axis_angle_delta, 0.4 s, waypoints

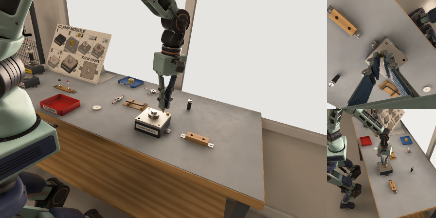R 425 -246 140, 0 1 -100, -93 38 1, 11. Base. Camera -116 -554 468, 76 43 -49, 54 -83 11

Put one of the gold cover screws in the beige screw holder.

position: 3.5 -7.3 -2.2; rotation: -0.01 0.00 -1.00 51.8; gripper: 0.0
base: 0.0 0.0 0.0
